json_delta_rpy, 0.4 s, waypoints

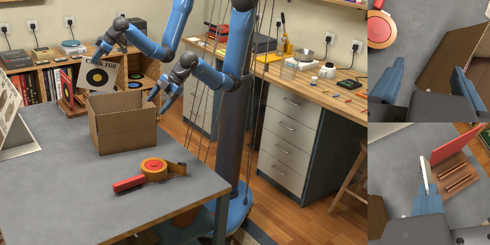R 581 -250 324, 50 -38 -78, -36 -91 21, 3. L 508 235 271, 53 -21 -82, 23 -90 38, 70. Base. Camera 1163 1430 931, -49 -73 -48, -84 54 3

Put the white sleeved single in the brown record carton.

{"right": {"position": {"x": -5.2, "y": 76.9, "z": 23.8}, "rotation": {"roll": -7.7, "pitch": 1.6, "yaw": 24.4}, "grip": 0.00}, "left": {"position": {"x": 0.1, "y": -0.1, "z": 0.0}}, "base": {"forward": -0.1, "left": 0.1, "turn_left": 0.0}}
